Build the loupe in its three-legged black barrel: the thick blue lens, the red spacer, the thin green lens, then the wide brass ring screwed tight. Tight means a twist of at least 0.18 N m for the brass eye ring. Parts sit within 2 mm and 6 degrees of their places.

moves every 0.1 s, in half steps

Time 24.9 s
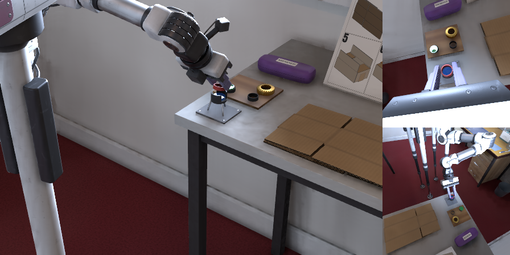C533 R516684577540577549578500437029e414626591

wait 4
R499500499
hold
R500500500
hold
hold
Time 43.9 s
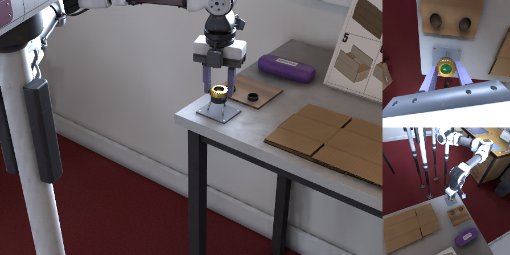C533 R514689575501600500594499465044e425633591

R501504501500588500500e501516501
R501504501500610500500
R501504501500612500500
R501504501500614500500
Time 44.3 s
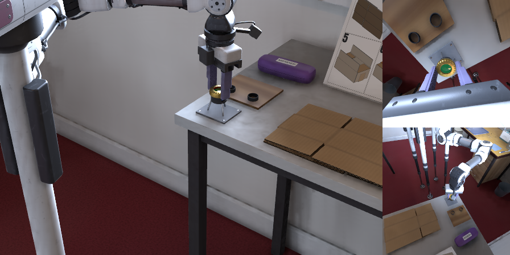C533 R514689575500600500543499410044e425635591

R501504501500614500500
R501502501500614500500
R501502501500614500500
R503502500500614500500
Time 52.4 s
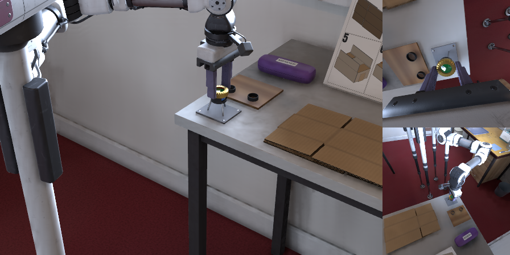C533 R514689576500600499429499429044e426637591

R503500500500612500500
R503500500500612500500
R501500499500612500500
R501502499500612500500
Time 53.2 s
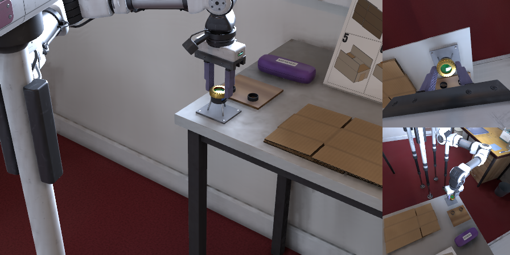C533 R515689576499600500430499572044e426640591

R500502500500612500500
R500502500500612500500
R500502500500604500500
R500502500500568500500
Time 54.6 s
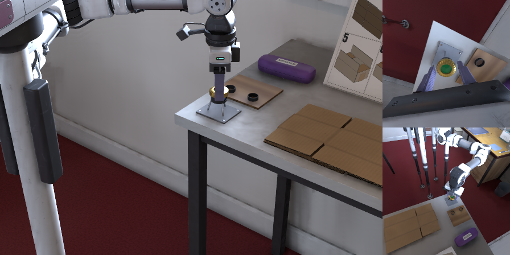C533 R515689576500600501503499600053e426640591

R500500500500454500500e503506500
R500498500500414500500
R500498500500394500500
R500500500500390500500
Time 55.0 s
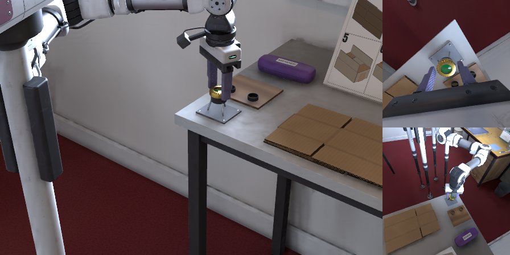C533 R515689576500600500447499585053e426641592

R501500501500388500500
R501500501500388500500
R500500500500388500500
R500500500500388500500
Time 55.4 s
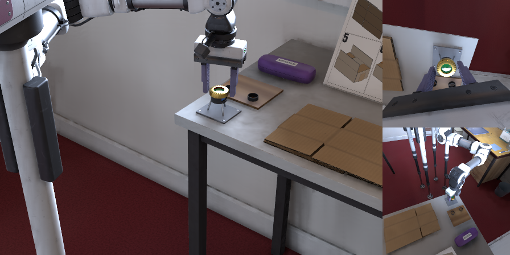C533 R515689576499600500402499521053e426639591

R500500500499388499500
R500500500499390499500e500504500
R500500500500390500500
R500500500500388500500
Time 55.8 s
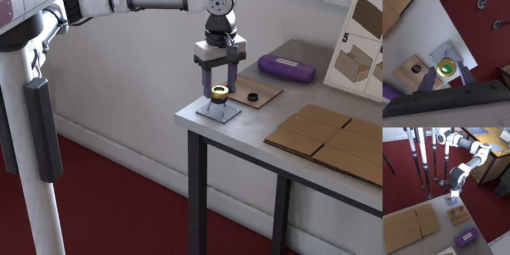C533 R514689576500600499416500445053e426639591

R500500500500388500500
R500500500500388500500
R500500500500388500500
R500500500500388500500
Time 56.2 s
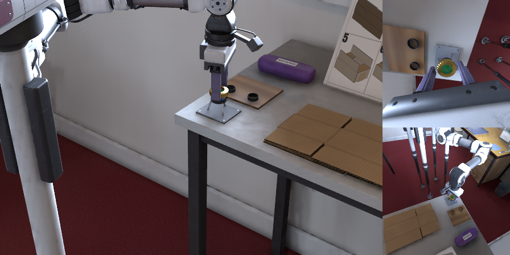C533 R514689576500600500481500402053e426637591

R500500500500388500500
R500500500500390500500
R500500500500390500500e497498500
R500500500500388500500
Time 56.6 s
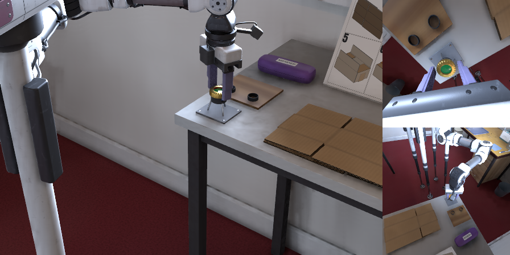C533 R515689576500600500556500417053e426635591

R500500500500388500500
R500500500500388500500
R500500500500388500500
R500500500500388500500
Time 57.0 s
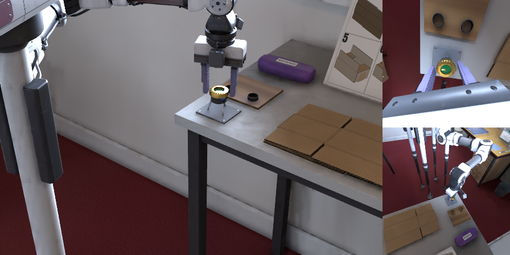C533 R515689576500600500598500483053e426633591

R500500500500388500500e501492499
R500500500500396500500
R499500501500434500500
R500500500500474500500
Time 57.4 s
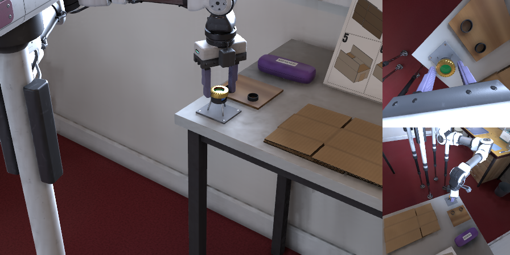C533 R515689576500600500591499541053e425631591

R500500500
hold
R500500500500500500484
hold
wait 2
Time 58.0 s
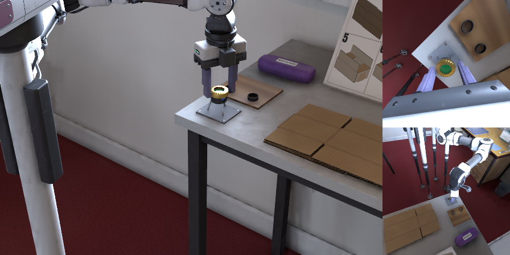C533 R515689576500600500591499541052e425631591

hold
hold
R501500501500508500500
R501500501501544499500
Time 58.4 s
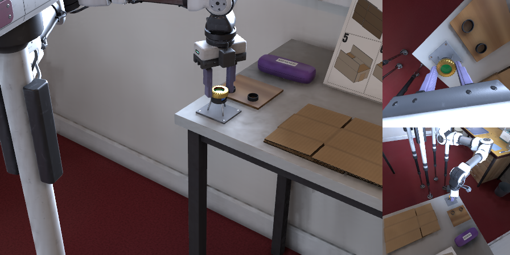C533 R515689576500600500592500539044e425631591

R501500501501584499490
R501500501500606500500
R501500501500612500500
R501500501500612500500e497518503
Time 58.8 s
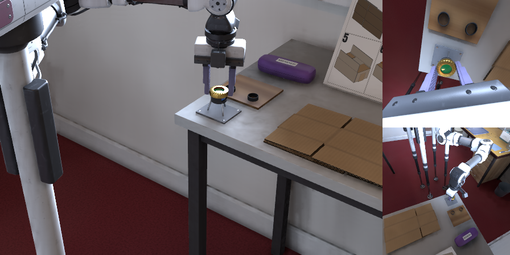C533 R515689575500600500597500474044e426633591

R501500501501612499500
R501500501500612500500
R501500501499612499500
R501500501499612499500
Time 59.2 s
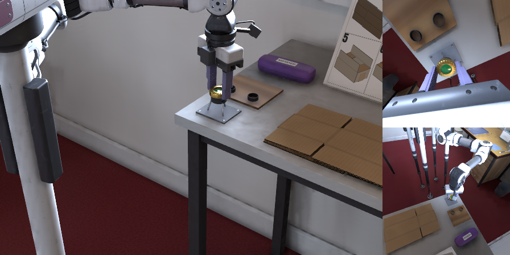C533 R514689576500600500549500413044e426635591

R503500500499612499500
R503500500499612499500
R503500500499612499500
R501500501499612499500
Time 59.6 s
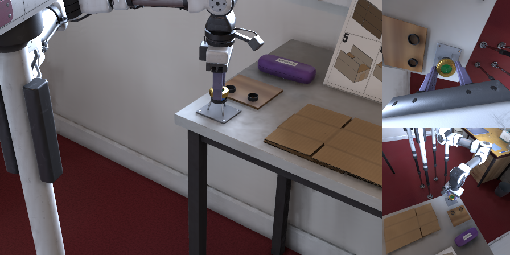C533 R514689576500600499472499404044e426636591

R501500501499612499500e499516501
R501500501500612500500
R503500500500612500500
R503500500500612500500
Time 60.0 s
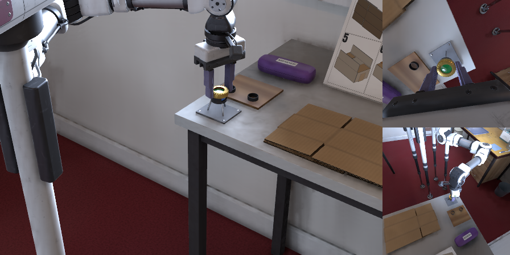C533 R514689576500600499412499452044e426638591

R503500500500612500500
R501500501500612500500
R501500501500612500500
R501500501500612500500e503512500
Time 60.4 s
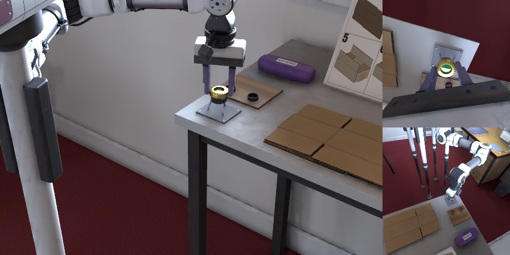C533 R514689576499600500404499529044e426639591

R501500501500612500500
R500500500500612500500
R500500500500612500500
R500500500500612500500
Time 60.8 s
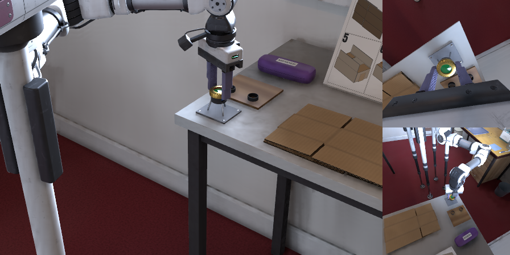C533 R515689576499600500454499589044e426640591

R501500501500606500500
R501500501500568500500
R501500501500526500500
hold
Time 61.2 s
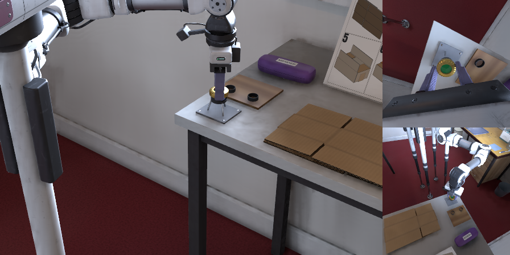C533 R515689576499600501502499600044e426641591

hold
R500500500500500500515
R501500501500500500509
hold
hold
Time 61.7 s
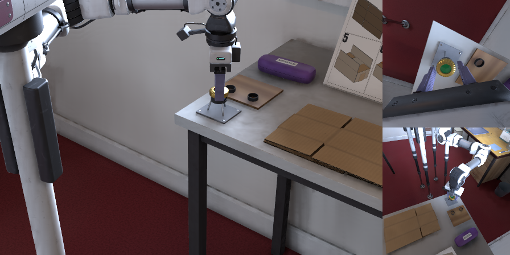C533 R515689576499600501503499600053e426641591

hold
hold
R499500499500492500500
R499500499500456500500
R500500500500416500500e500502500
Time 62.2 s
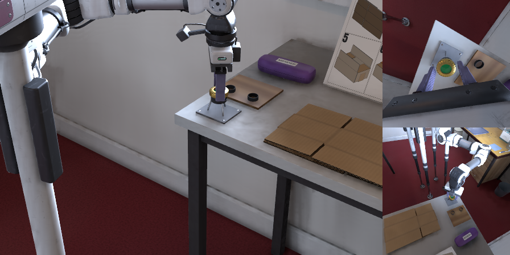C533 R515689576499600501491499600053e426640591

R500500500500394500500
R500500500500390500500
R500500500500388500500
R500500500500388500500
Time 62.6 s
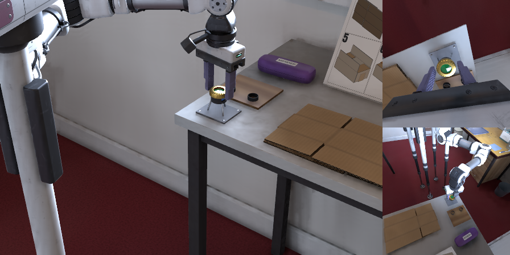C533 R515689576499600500424499565053e426640591

R500500500500388500500e500500500
R500500500500390500500
R500500500500390500500
R500500500500388500500
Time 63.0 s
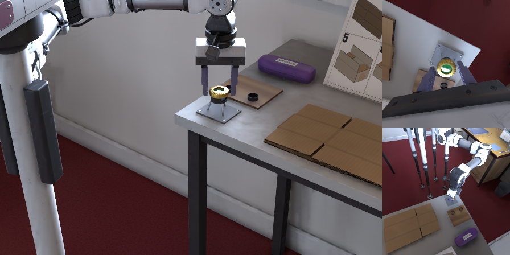C533 R514689576499600499400499492053e426639591

R500500500501388499500
R500500500501390499500e500500500
R500500500500390500500
R500500500499388499500
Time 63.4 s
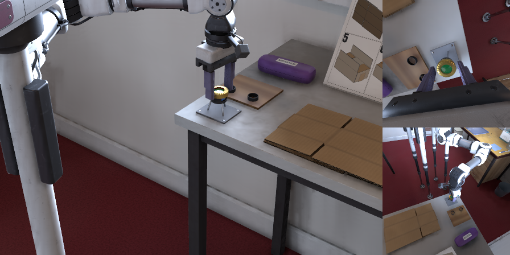C533 R514689576500600500428500430053e426638591

R500500500500388500500
R500500500500390500500
R500500500500390500500
R500500500500388500500
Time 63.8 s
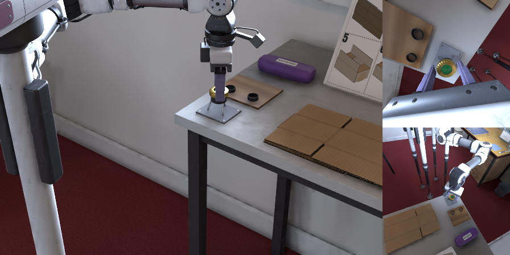C533 R514689576500600500509500400053e426636591

R500500500500388500500e500496500
R500500500500388500500
R500500500500390500500
R500500500500390500500
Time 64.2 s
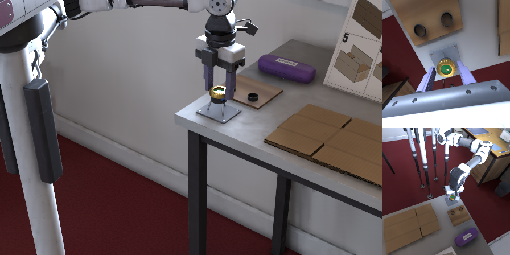C533 R515689576501600500578500437053e426635591

R500500500500390500500
R500500500500388500500e497494500
R500500500500388500500
R500500500500396500500
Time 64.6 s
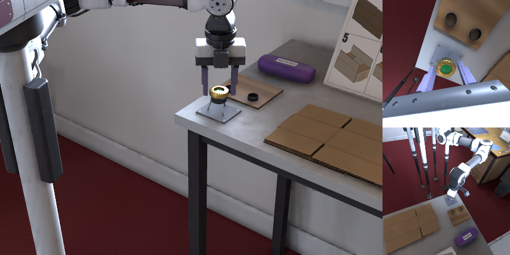C533 R515689576501600500599499511053e425633591

R500500500500434500500
R500500500500474500500
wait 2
R500500500500500500484
hold
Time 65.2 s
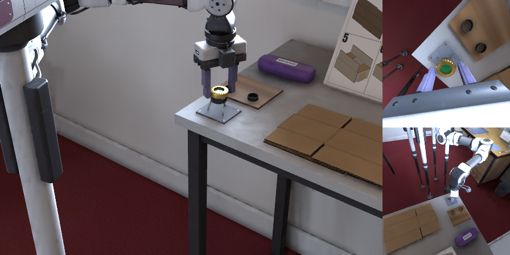C533 R515689576500600500592499540053e425632591

hold
hold
hold
hold
R501500501500508500500
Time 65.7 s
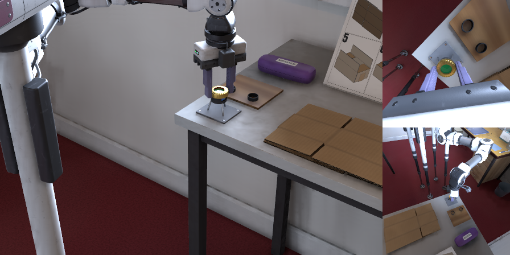C533 R515689576500600500592500540044e425632591

R501500501500544500500
R501500501500582500490
R501500501500604500500
R501500501500610500500
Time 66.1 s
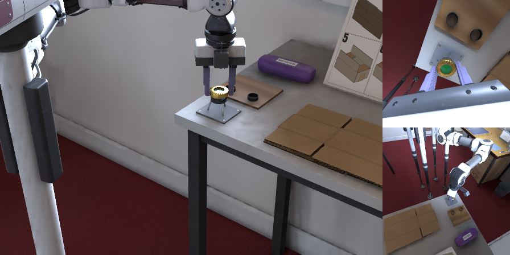C533 R515689575500600500600500493044e425633591

R501500501500610500500
R501500501501610499500e501516501
R501500501501610499500
R501500501500610500500
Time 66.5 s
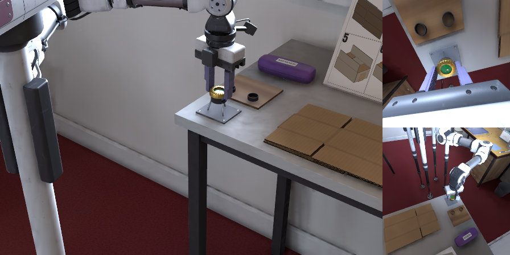C533 R514689575500600500566500425044e426635591

R501500501500610500500
R501500501500610500500
R501500501499610499500
R501500501499610499500
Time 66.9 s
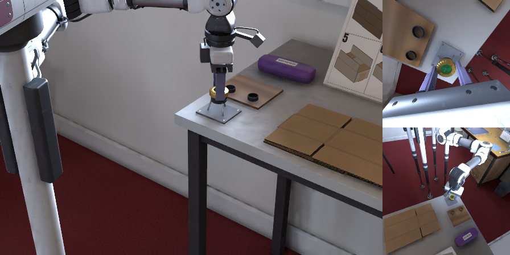C533 R514689576500600500505500400044e426636591

R501500501499610499500e499516501
R501498501500610500500
R501498501500610500500
R501498501500610500500
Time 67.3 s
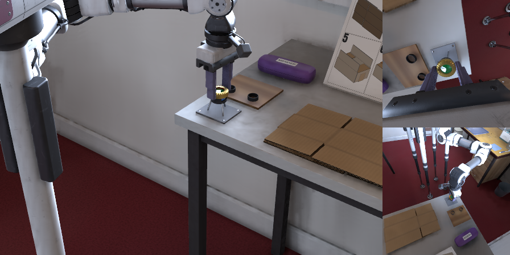C533 R514689576500600499426499432044e426638591

R501498501500610500500
R501498501500610500500
R501498501500610500500
R501498501500610500500e503512500
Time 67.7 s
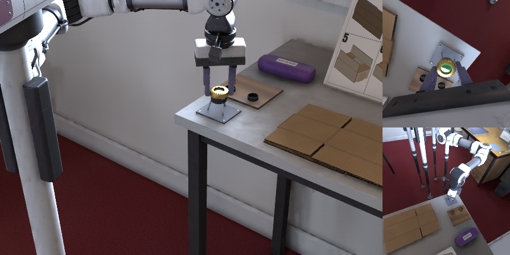C533 R514689576499600499400499503044e426639591

R500498500500610500500
R500498500500610500500
R500498500500610500500
R501498501500606500500
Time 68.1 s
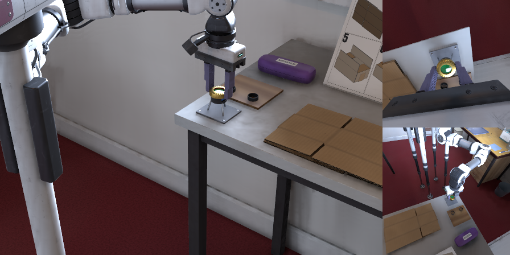C533 R514689576499600500425499566044e426641591

R501498501500598500500
R501498501500586500500
R500500500500572500500
R500500500500558500500
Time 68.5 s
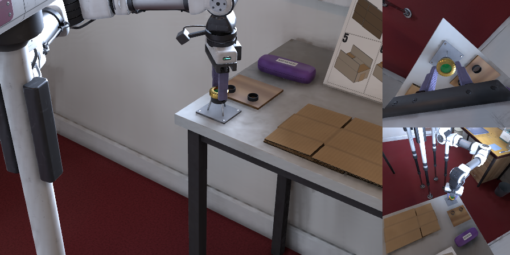C533 R515689576499600500485500599044e426641591

R500500500500538500500
hold
R499500501
hold
R499500501500502500526
hold
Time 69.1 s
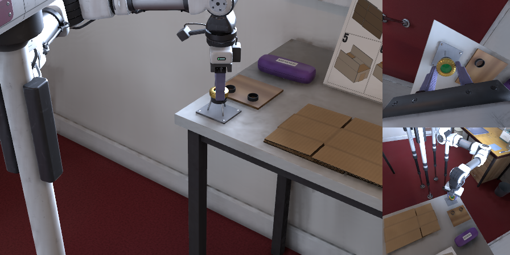C533 R515689576499600500501500600044e426641591

hold
hold
hold
hold
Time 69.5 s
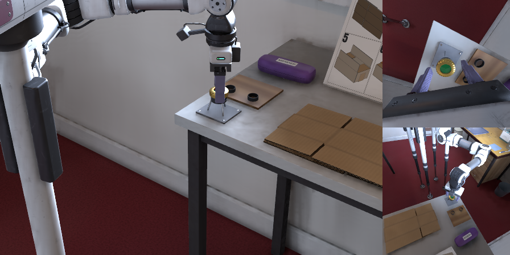C533 R515689576499600500502500600070e426641591

R500498500
R500482500
R500462500
R497440497e501478499
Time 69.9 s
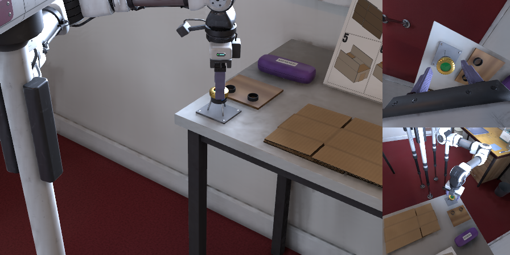C533 R515686576499600500502500600070e426639591

R491428492
R479426482
R467428476e475448497
R464438476e469438495
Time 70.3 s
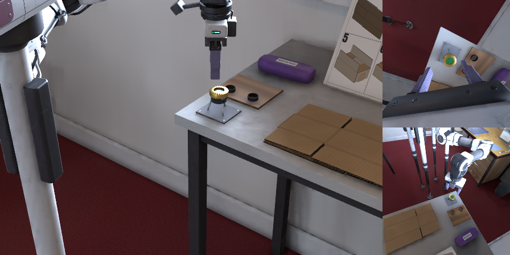C533 R511671573500600500502500600070e424631591

R470452479e476448493
R483474486
hold
hold
